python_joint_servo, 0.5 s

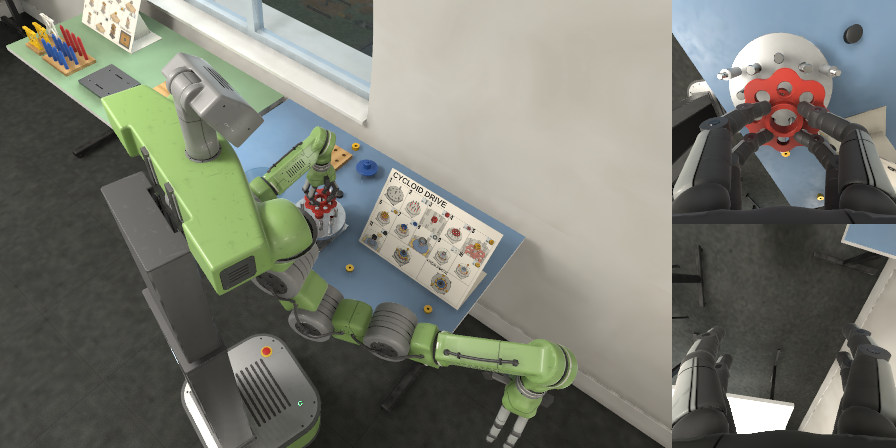R joints 57 26 63 27 113 156 26, 371 -648 346, 0 0 -100, 87 49 0, 126, tips 18 -74 147, 18 74 147, -18 74 147, -18 -74 147. L joints 5 -18 60 68 125 142 -68, 467 227 172, 0 -1 -100, 99 -14 0, 27, tips 19 21 146, 18 -22 145, -18 -20 146, -18 20 145. Torso joints 758. Base. Camera -189 -716 1462, 38 50 -78, 82 -57 4
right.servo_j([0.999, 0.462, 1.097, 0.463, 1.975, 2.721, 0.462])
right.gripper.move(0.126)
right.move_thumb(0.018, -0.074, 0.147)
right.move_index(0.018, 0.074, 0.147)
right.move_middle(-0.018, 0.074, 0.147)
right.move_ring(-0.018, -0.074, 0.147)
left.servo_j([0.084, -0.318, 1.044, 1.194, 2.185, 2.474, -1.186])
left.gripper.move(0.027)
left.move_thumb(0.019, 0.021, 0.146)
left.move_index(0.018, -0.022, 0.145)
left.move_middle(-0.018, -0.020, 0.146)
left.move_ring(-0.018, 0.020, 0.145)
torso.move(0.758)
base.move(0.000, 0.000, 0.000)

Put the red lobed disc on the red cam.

right.servo_j([0.999, 0.461, 1.097, 0.464, 1.974, 2.721, 0.462])
left.servo_j([0.089, -0.300, 0.944, 1.223, 2.256, 2.366, -1.116])
left.gripper.move(0.012)
left.move_thumb(0.018, 0.006, 0.140)
left.move_index(0.018, 0.001, 0.136)
left.move_middle(-0.018, 0.001, 0.137)
left.move_ring(-0.018, -0.002, 0.136)
